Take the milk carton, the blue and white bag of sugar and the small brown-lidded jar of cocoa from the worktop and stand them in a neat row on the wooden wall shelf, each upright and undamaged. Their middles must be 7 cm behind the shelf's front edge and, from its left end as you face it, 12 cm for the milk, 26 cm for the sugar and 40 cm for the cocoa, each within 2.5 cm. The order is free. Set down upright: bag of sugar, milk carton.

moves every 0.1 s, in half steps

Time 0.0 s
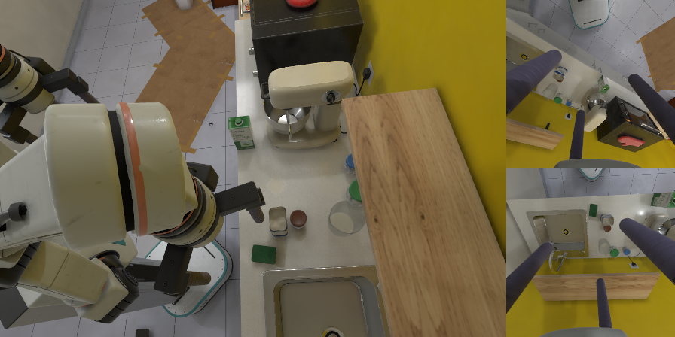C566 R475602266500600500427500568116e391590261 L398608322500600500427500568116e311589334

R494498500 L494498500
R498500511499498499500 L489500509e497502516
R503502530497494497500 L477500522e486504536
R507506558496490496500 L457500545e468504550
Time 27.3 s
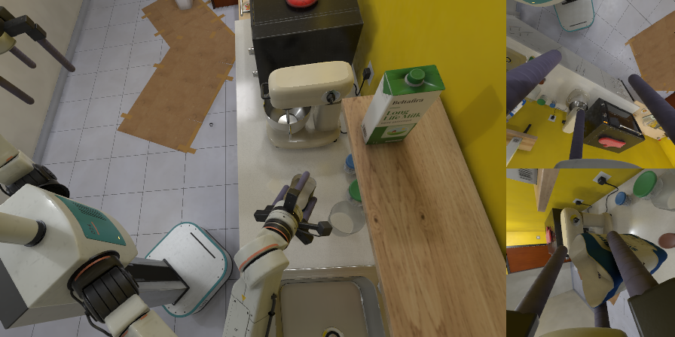C566 R513666305538554575564543437072e453681180 L364608359500600500427500568116e280596360

R531390493501536499500
R526392492501536499500
R525394490501536499500e518426540
R526400489500536497500
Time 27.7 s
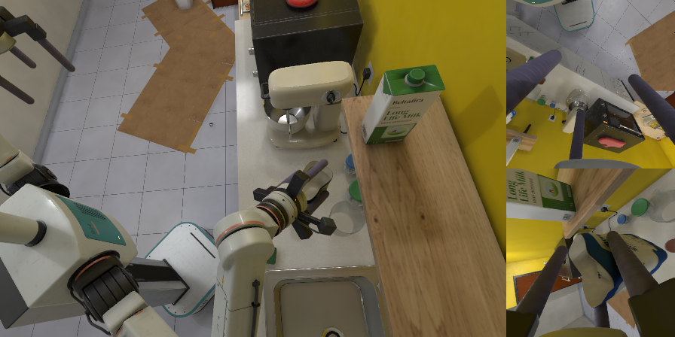C566 R520642303559554560543543420072e457665187 L364608359500600500427500568116e280596360

R532404488501538499500
R538406488501538499500
R543420488500536500500
R549430488500536497500
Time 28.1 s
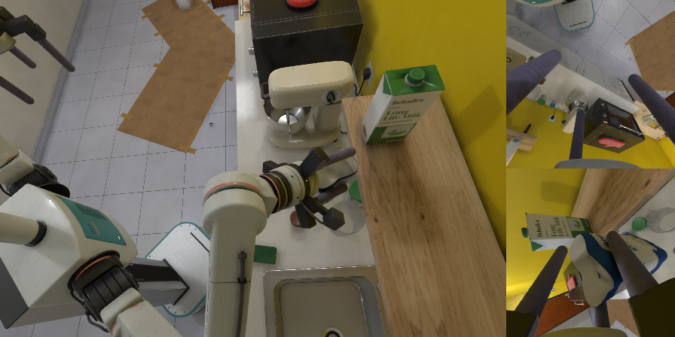C566 R529625302572554544522543412072e458648197 L364608359500600500427500568116e280596360

R556442486500538497500
R560454487500538497500
R569466487499536499500
R580482486500536500500
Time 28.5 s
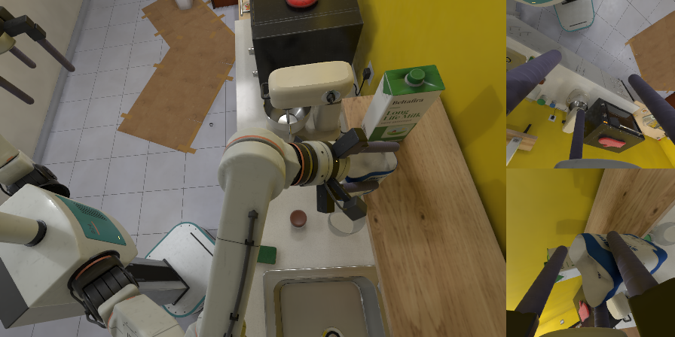C566 R545616299582553520494543410072e458635209 L364608359500600500427500568116e280596360

R584494487500532500500
R580506492499526499500
R568510494499518499500
R554512495499510499500
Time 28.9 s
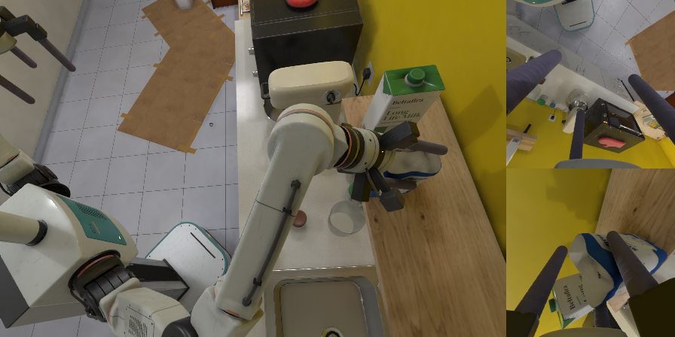C566 R563618298584554505478543413072e459630222 L365608360500600500427500568116e280596360

R538512494499504499500
R524508495499502499500
R510502495
R500498497
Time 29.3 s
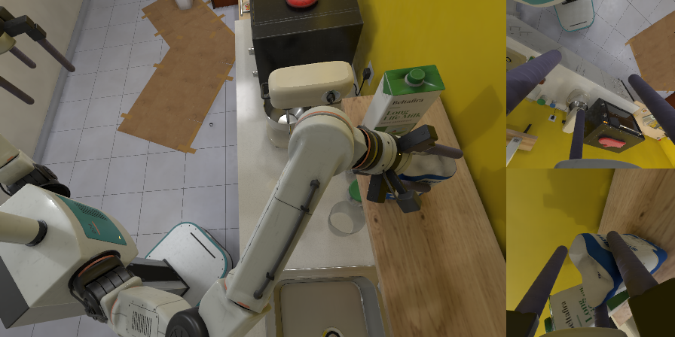C566 R569621298585553504477543413072e461632226 L364608359500600500427500568116e280596360

hold
hold
R493492499
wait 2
R490490499
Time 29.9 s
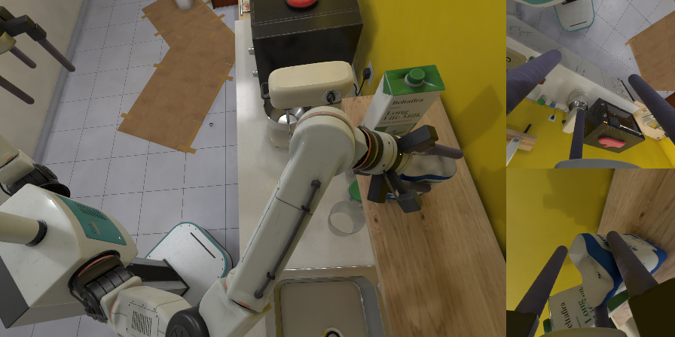C566 R569622298585553504477543413072e461632226 L364608359500600500427500568116e280596360

hold
hold
hold
R493492499
R493496499
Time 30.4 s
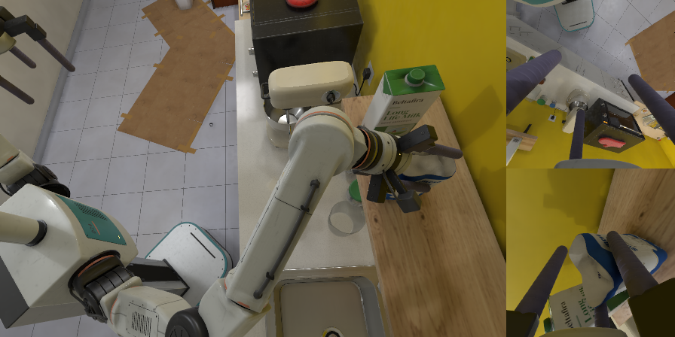C566 R569621298585553504477543413072e461632226 L364608359500600500427500568116e280596360

R493502499
R493504499
R493504499
R493504499
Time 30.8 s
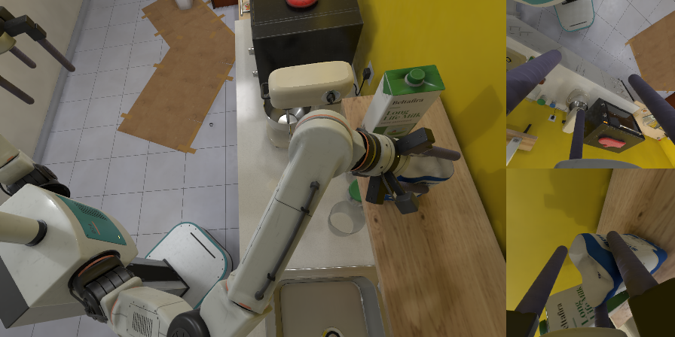C566 R569623298585553504477543413072e461633224 L364608359500600500427500568116e280596360

R493492499500500500500
hold
hold
hold
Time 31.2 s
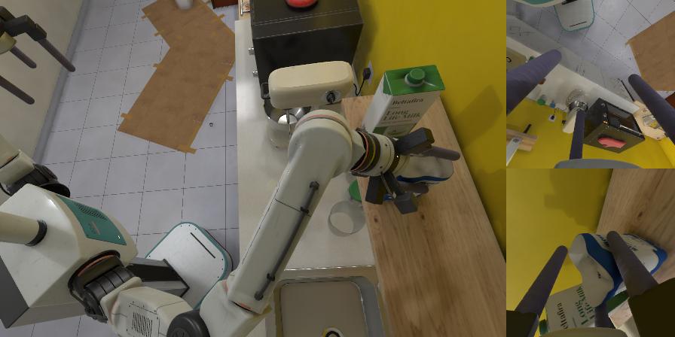C566 R569623298585553504477543413072e461633224 L364608359500600500427500568116e280596360

hold
hold
R494492500500500500540
R496496499500500500540
R494496500500500500540
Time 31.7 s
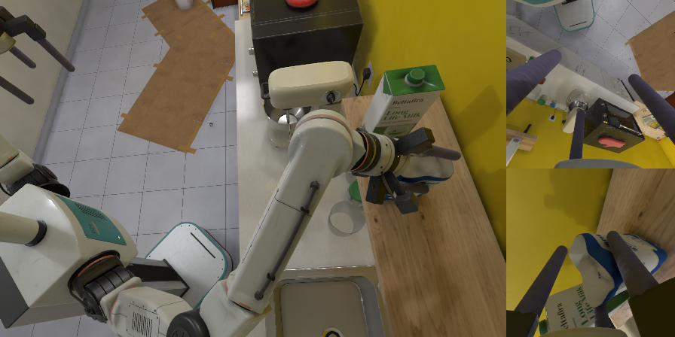C566 R569623298585553504477543413079e461633225 L364608359500600500427500568116e280596360

R496496499500500500540
R496500499500500500525
hold
R497500500
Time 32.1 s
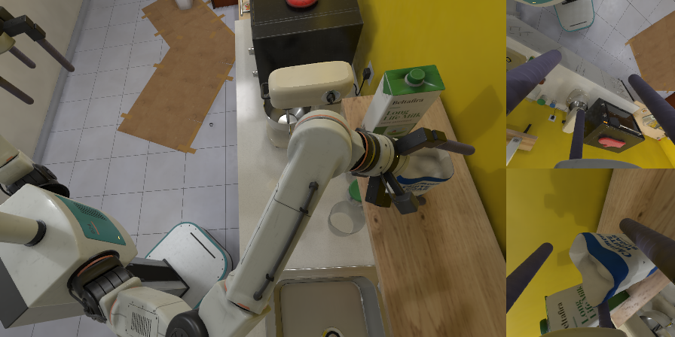C566 R569623298585553504477543413116e461633225 L364608359500600500427500568116e280596360

hold
hold
R492496500
R477494498
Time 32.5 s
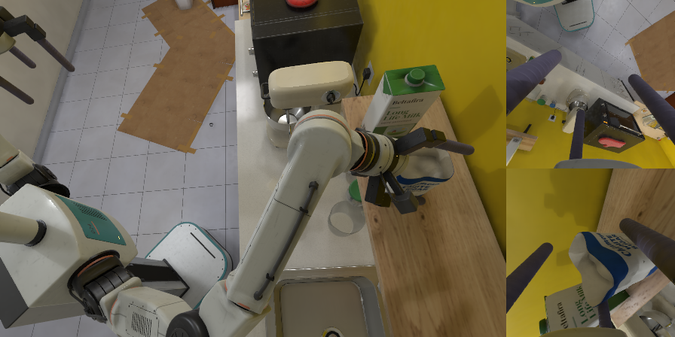C566 R568623298585553504477543413116e461633225 L364608359500600500427500568116e280596360

R459490498
R439490499
R423490498
R414494500
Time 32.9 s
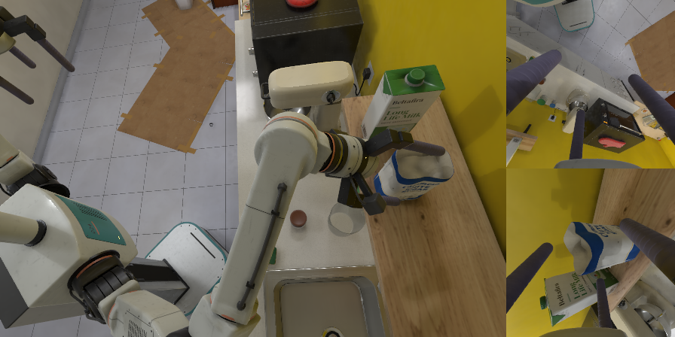C566 R557622297585552504478543413116e459632218 L364608359500600500427500568116e280596360

R410504507500502500500
R416526521
R424550536499504499500
R437574543500504497500
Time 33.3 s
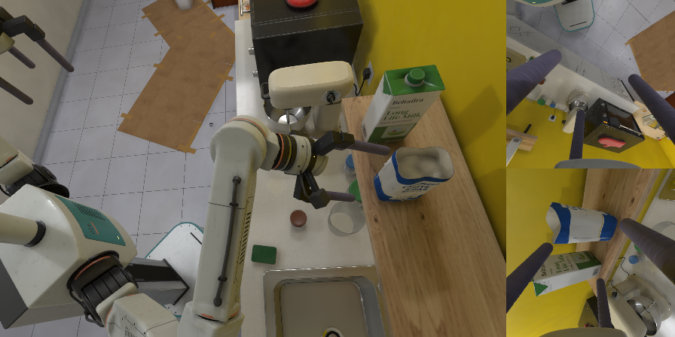C566 R539627302586551503477544413116e457632213 L364607359500600500427500568116e280596360

R448588542498504496500
R452600535498506496500
R451602531500504494500
R453604522500504494500
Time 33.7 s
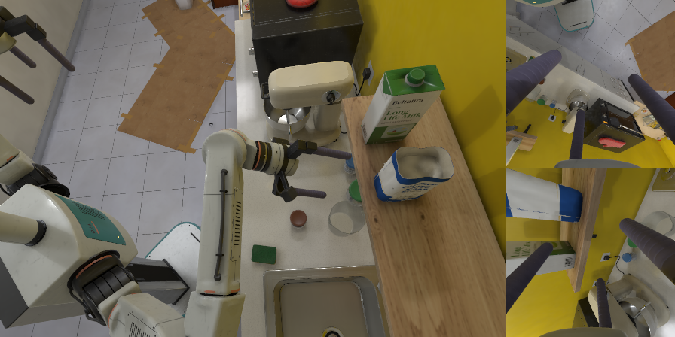C566 R529649310588547500476544414116e460635214 L364608360500600500427500568116e280596360

R458606513501504496500
R461610508501504496500
R461610505500504494500
R460610502498506496500
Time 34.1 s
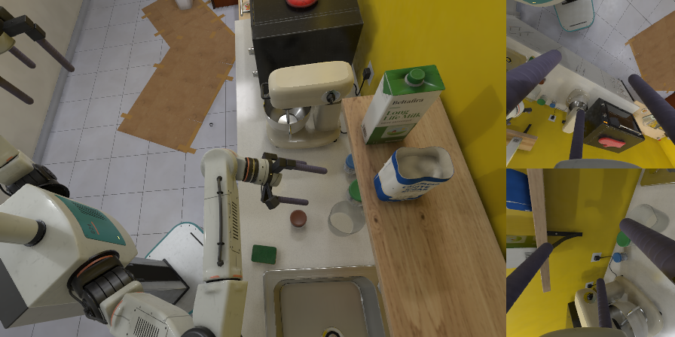C566 R520673312590543497475546415116e463640216 L364608359500600500427500568116e280596360

R459610501498506496500
R456610501498504493500
R455610499498504493500
R457610496500504494500
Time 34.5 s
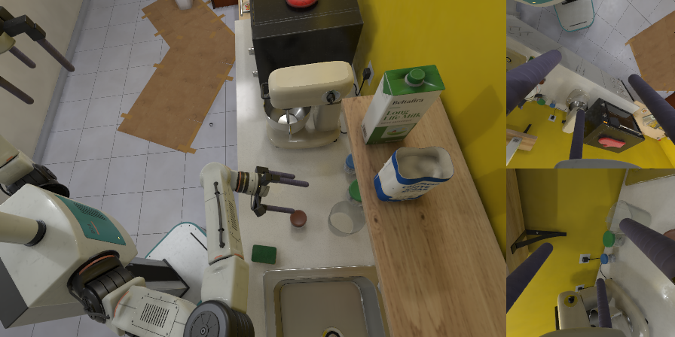C566 R510702312592538492474547415116e466642225 L364608359500600500427500568116e280596360

R460608493500504494500
R461608489500504494500
R460610488500504494500
R460608491498504496500
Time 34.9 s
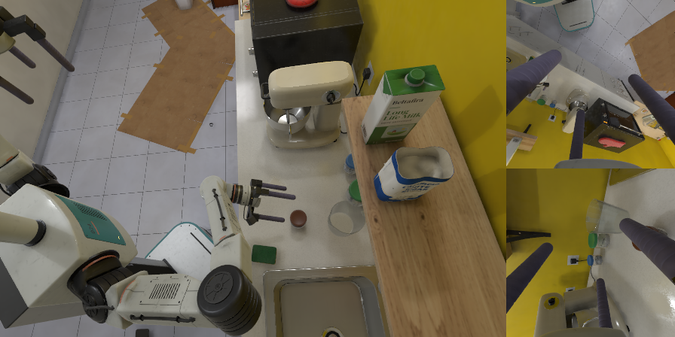C566 R502727310594533489474548416116e469647240 L364608359500600500427500568116e280596360

R460606491498504496500
R464600489500504494500
R468590490500504494500
R473576491498504496500
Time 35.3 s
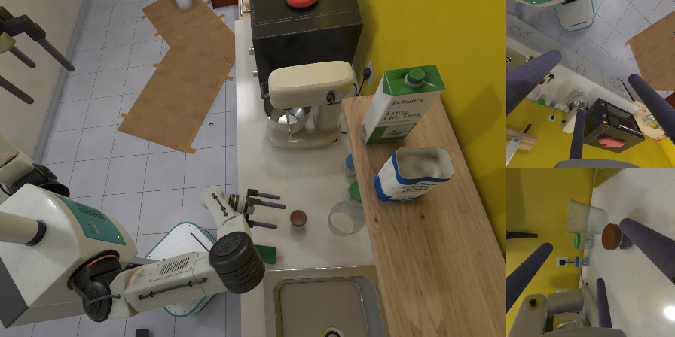C566 R495748308595529486473548417116e471657258 L364608360500600500427500568116e280596360

R477562493
R481544494499502499500
R488530495
R494514497
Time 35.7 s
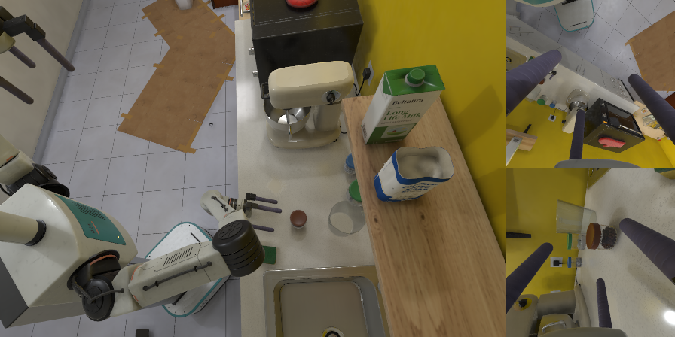C566 R492758308595527485473548417116e470665267 L364608360500600500427500568116e280596360

hold
hold
hold
hold
R500498500
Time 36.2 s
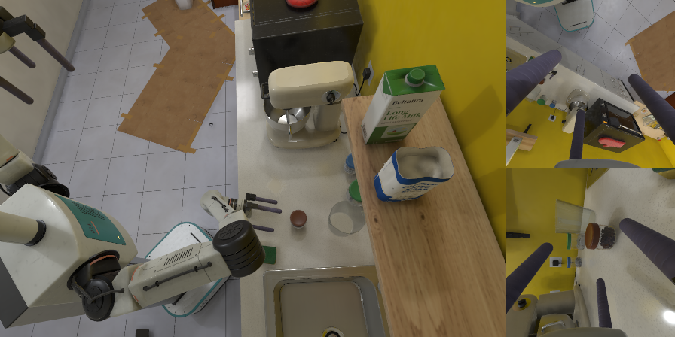C566 R492758308595528485473548417116e470665267 L364608359500600500427500568116e280596360

R501498499
R501498499
R500498497501500499500
R499498499
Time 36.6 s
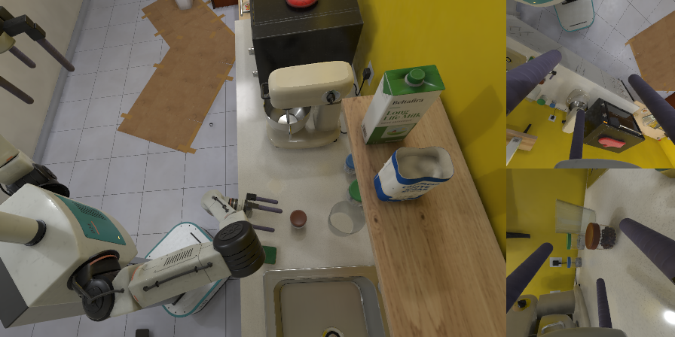C566 R493758308595527485473548417116e471665266 L364608360500600500427500568116e280596360

hold
R504500498
R518506498
R535514497
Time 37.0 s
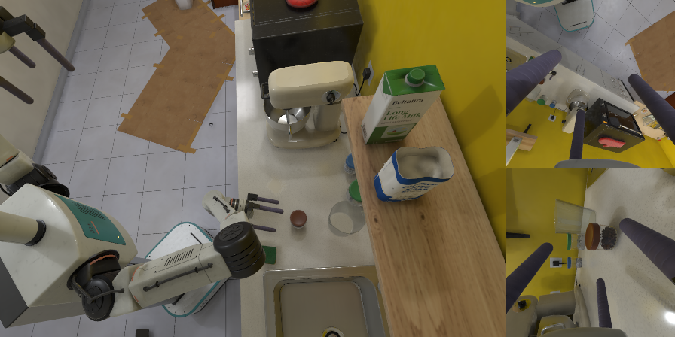C566 R494758308595527485473548417116e471666265 L364608360500600500427500568116e280596360

R552518493
R562520488
R565520488
R562518488
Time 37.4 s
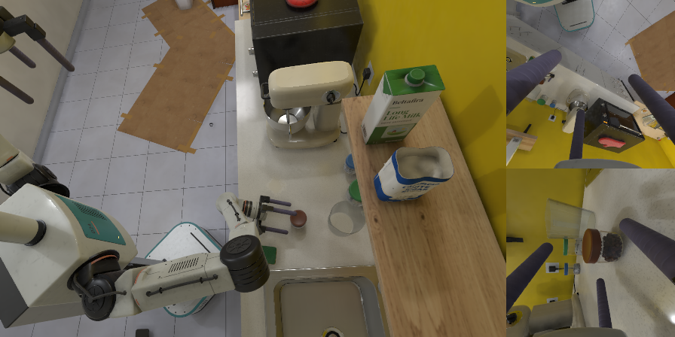C566 R508763306595527484472548417116e473671257 L364608360500600500427500568116e280596360

R556514489
R545510489
R531502493
R517498496
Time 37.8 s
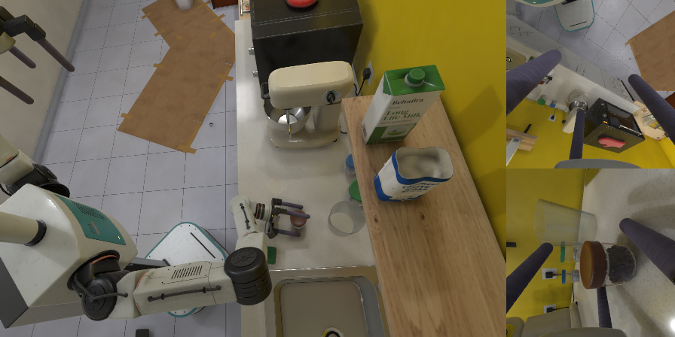C566 R519766304595527484472548417116e475674251 L364608359500600500427500568116e280596360

R506498500
hold
hold
R497496497500500500460
R497496497500500500460
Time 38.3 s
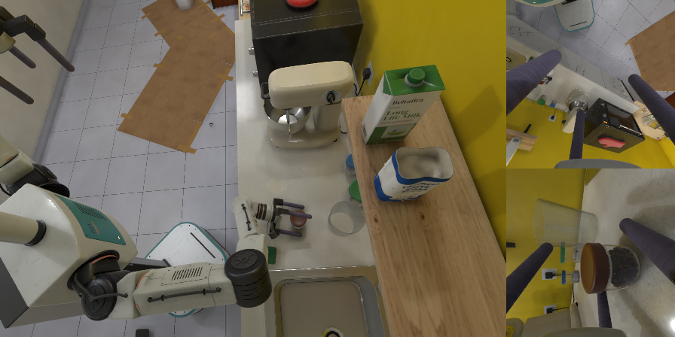C566 R520766304595527485473548417116e475675250 L364608359500600500427500568116e280596360

R497498500500500500460
R497498500500500500464
hold
hold
hold
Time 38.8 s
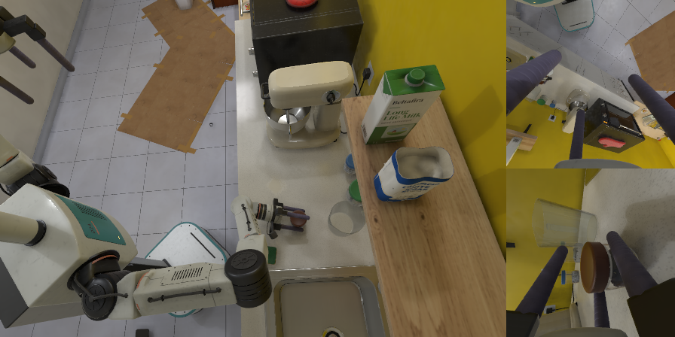C566 R520766303595528485473548417071e475675250 L364608359500600500427500568116e280596360

hold
R497480500
R496462502
R496442502
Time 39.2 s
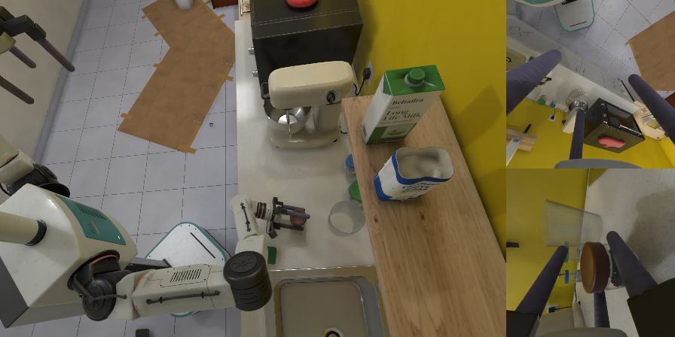C566 R519761304595528485473548417071e475672249 L364608359500600500427500568116e280596360

R497428500
R497420500
R499420499
R499438499
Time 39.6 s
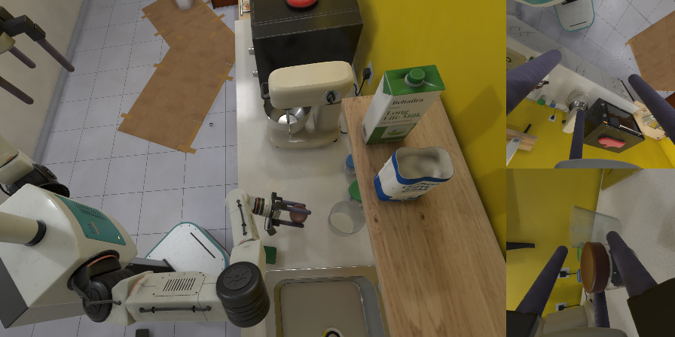C566 R519744304595528485473548417071e474662242 L364608359500600500427500568116e280596360

R499460499
R499478499
hold
hold
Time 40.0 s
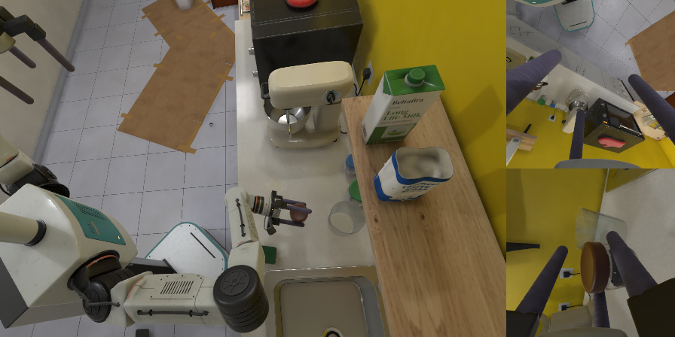C566 R519741304595528485473548417071e473659240 L364608360500600500427500568116e280596360

hold
R500480500
R501460499
R504440498
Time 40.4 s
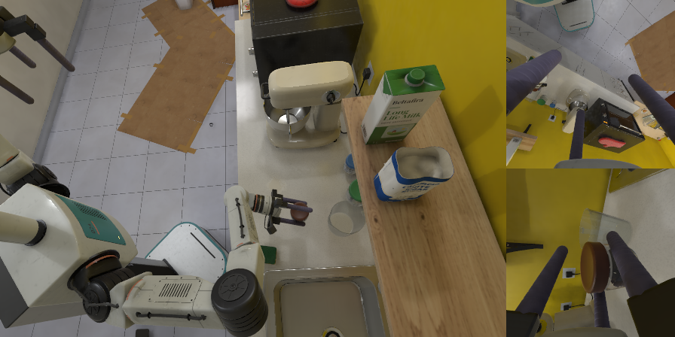C566 R520736304595528485473548417071e473658238 L364608360500600500427500568116e280596360

R508422500500498500500
R513404504
R517396502501496499500
R521394500500496497500
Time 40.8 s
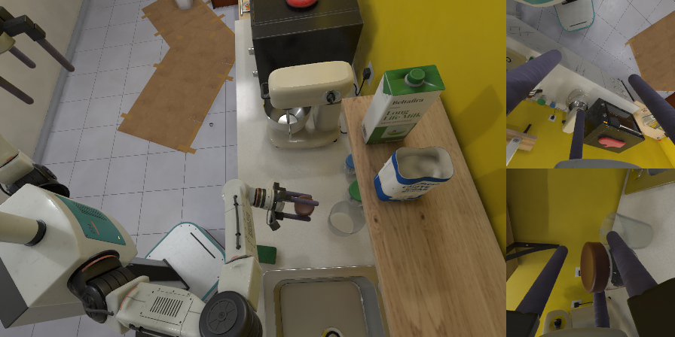C566 R524715304595528488475549416071e470651227 L364608359500600500427500568116e280596360

R521396498499496499500
R520394496500494500500
R519392493501494499500
R518392489500494497500
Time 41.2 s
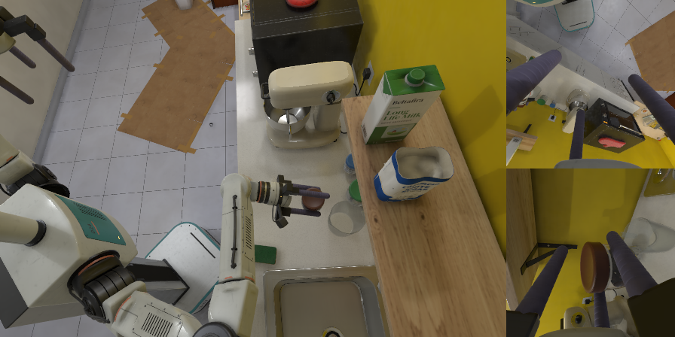C566 R529692303596528492478548415071e466647215 L364608359500600500427500568116e280596360

R513392485499494499500
R510392482500494500500
R510394480501492499500
R510396471501492499500
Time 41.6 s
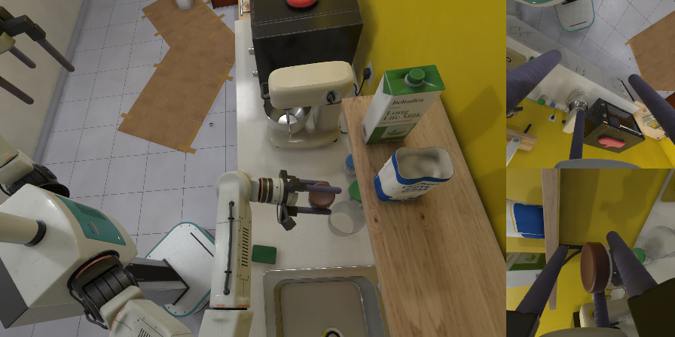C566 R532669299596528497483548414071e462647204 L364608359500600500427500568116e280596360

R510396466501494499500
R512398463499494499500e493526466
R516400458499492499500e497538470
R526406451501492499500e499544472
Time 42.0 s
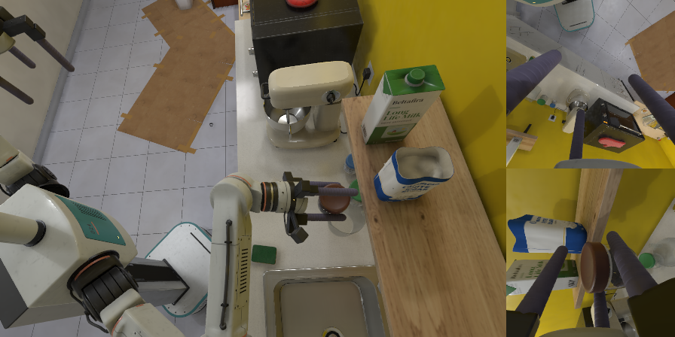C566 R536647290596528503489548413071e459653195 L364608359500600500427500568116e280596360

R534414442501492499500e496540472
R545432433499492499500e493538472
R554446428500492497500e493540475
R566468430501494499500e496540480
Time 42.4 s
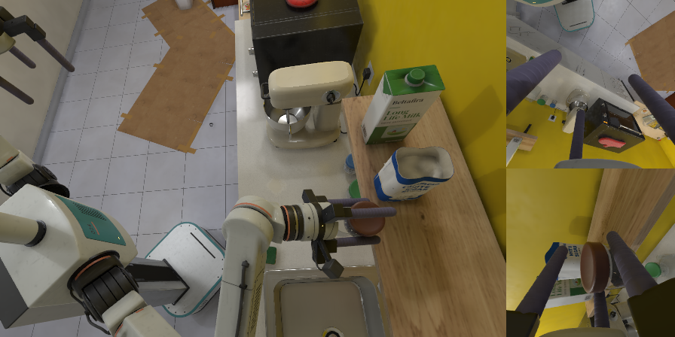C566 R548634275596528509494548413071e458662189 L364608359500600500427500568116e280596360

R572484436501494499500
R570502447
R565514461500496497500
R555520475
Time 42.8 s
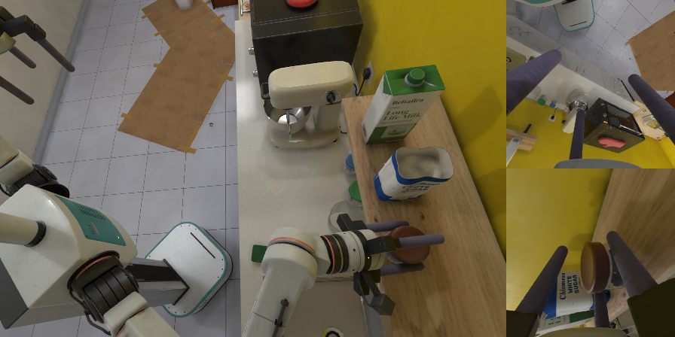C566 R565636264595528512497548412071e457668186 L364608359500600500427500568116e280596360

R545520486
R529516494
R517510499
R504502501
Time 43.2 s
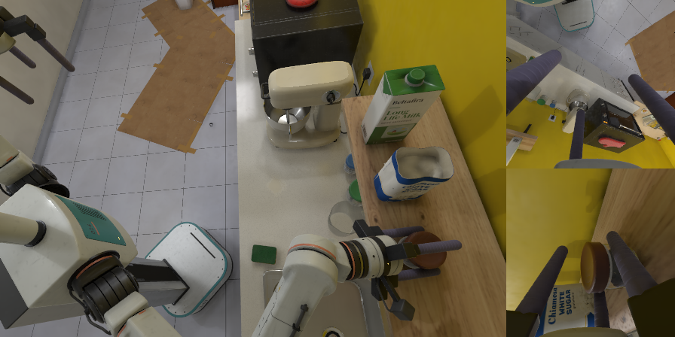C566 R571640263595527512497548412071e458669187 L364608359500600500427500568116e280596360

R497498500
hold
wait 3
R496496502
R493494502
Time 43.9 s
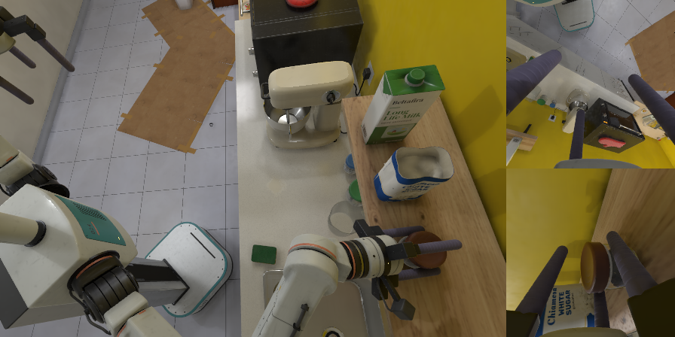C566 R571640263595527512497548413071e458669187 L364608359500600500427500568116e280596360

hold
hold
hold
R497500500
R497504500
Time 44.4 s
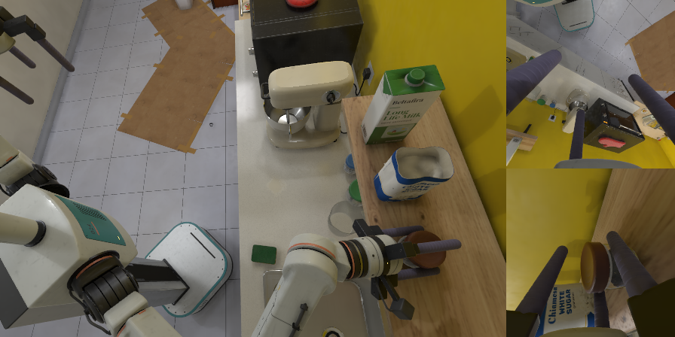C566 R571640263595527512497548413071e458669187 L364608359500600500427500568116e280596360

R496506499
R494508500
R496508502
R496496499
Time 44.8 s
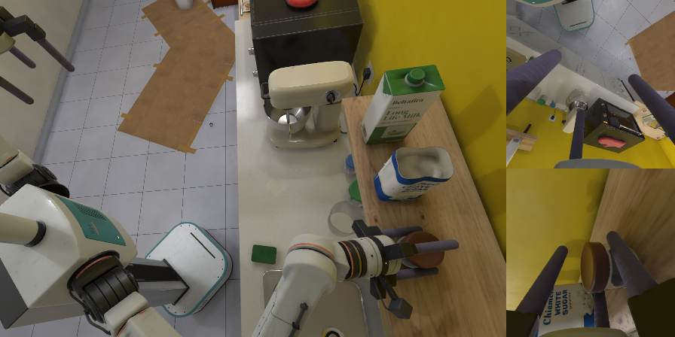C566 R571641263596527512498548412071e457670186 L364608359500600500427500568116e280596360

R496496499
hold
hold
hold
hold
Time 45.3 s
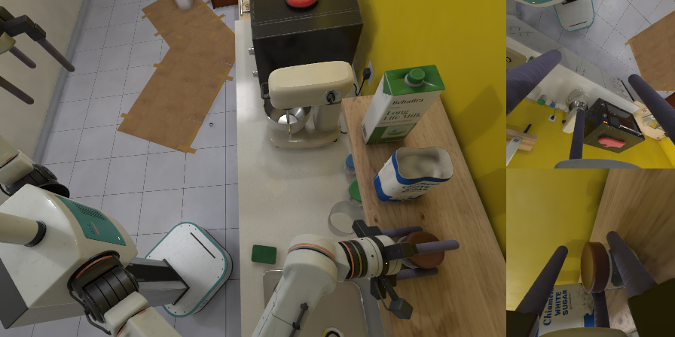C566 R571641263595527512497548412071e457669186 L364608359500600500427500568116e280596360

R496496502500500500540
R496496502500500500540
R496496502500500500540
R496496499500500500523
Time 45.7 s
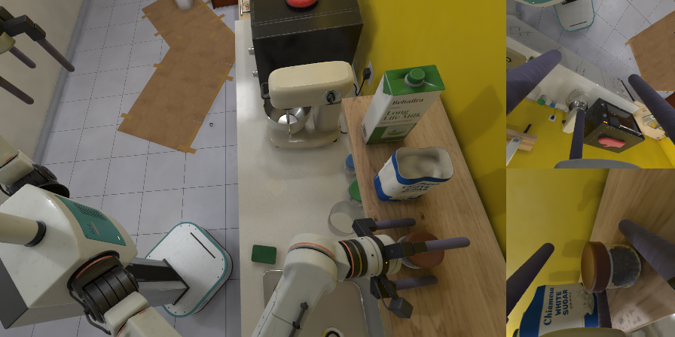C566 R571641264595528512497548412115e458669187 L364608359500600500427500568116e280596360

hold
hold
R479494497
R459492495
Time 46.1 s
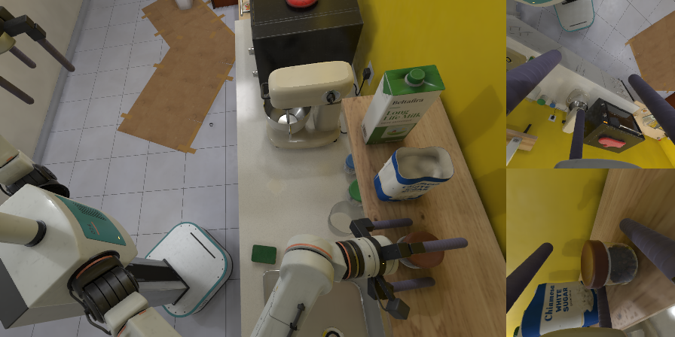C566 R569641263595527512497548413116e457670186 L364608359500600500427500568116e280596360

R439488493
R423484492
R415484490
R410484492
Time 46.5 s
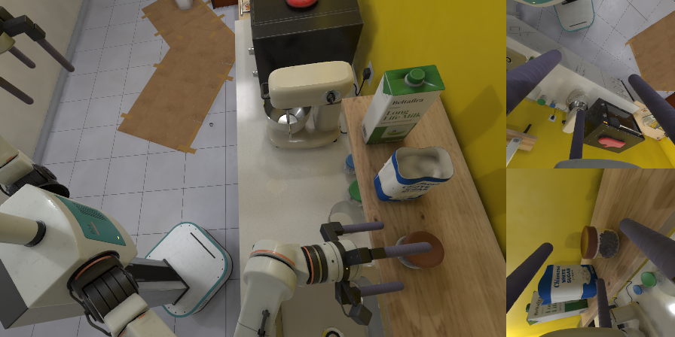C566 R552638261596527512498548413116e455676182 L364608359500600500427500568116e280596360

R409484490
R410484489
R419484491
R433486493
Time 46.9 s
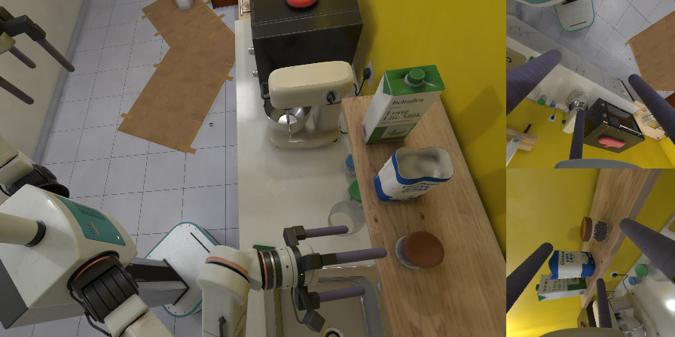C566 R536635259596527512498549413116e453681179 L364608359500600500427500568116e280596360

R453490495
R469494496
R482496500
hold
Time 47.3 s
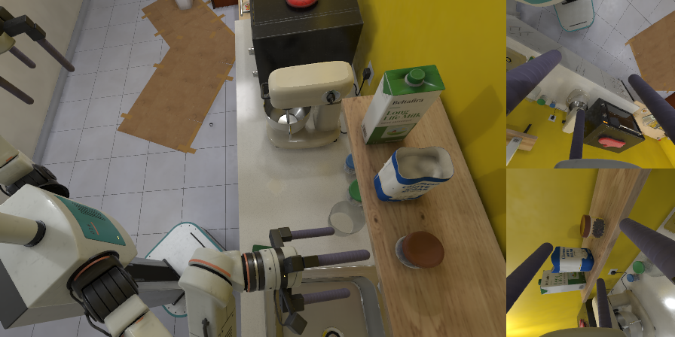C566 R529634258595527512497548413116e452682179 L364608359500600500427500568116e281596360

hold
hold
R496498499
hold
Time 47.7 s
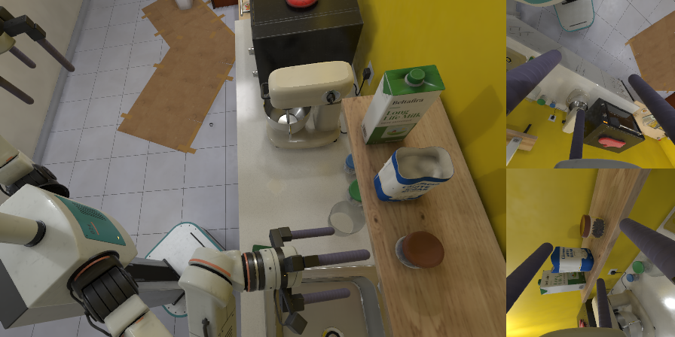C566 R529634258595528512497548412116e452681179 L364608359500600500427500568116e280596360

hold
hold
hold
hold
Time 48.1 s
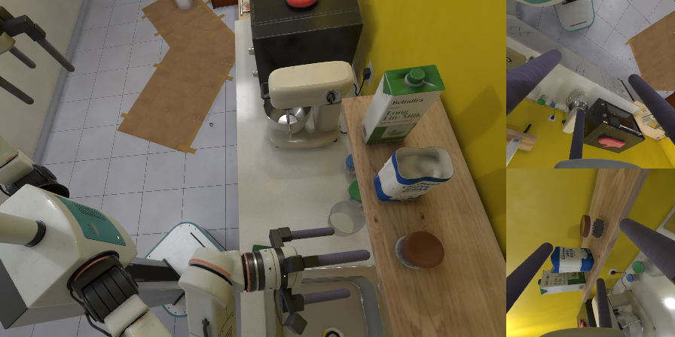C566 R529634258595528512497548412116e452681179 L364608359500600500427500568116e280596360

done
